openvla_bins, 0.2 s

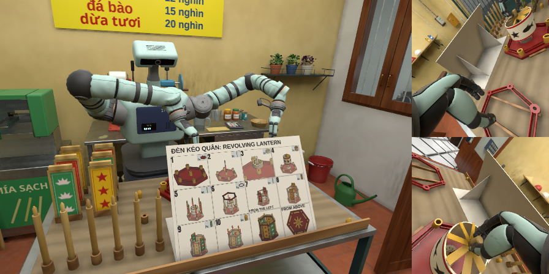R -54 49 881, -1 95 32, 68 24 -69, 11, tips 13 27 104, 18 50 105, 4 51 105. L 274 1 1014, -4 94 33, 21 -31 93, 40, tips 13 -13 104, 18 -66 105, 4 -66 105. Base. Camera 510, 3 -94 -33

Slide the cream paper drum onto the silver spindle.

128 128 128 128 128 128 44 128 126 128 128 130 128 128 130 128 128 128 128 128 128 128 128 128 128 128 128 128 128 128 128 128 128 128 128
